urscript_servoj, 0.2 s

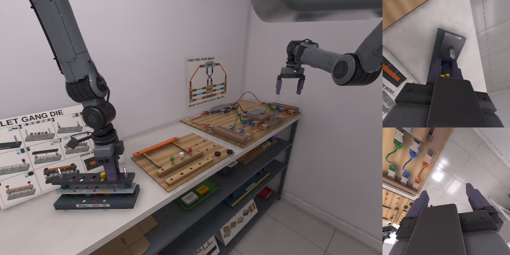R joints 30 -3 -4 74 -4 -104 9, 590 -188 258, 0 0 -100, 0 -100 0, 94. L joints -1 93 -83 105 -6 -12 13, 72 541 109, 0 0 -100, -98 -19 0, 25. Torso joints 787. Base. Camera -407 239 490, 91 8 -40, 8 -100 -2
servoj([0.5153, -0.0584, -0.0694, 1.2955, -0.0686, -1.8142, 0.1557]) # right
rq_move(0) # right
servoj([-0.0179, 1.6224, -1.4523, 1.8345, -0.0988, -0.2128, 0.2191]) # left
rq_move(187) # left
set_torso([0.787])
set_base([0.000, 0.000, 0.0000])

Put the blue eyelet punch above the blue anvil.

rq_move(169) # left
set_base([0.000, 0.000, 0.0001])
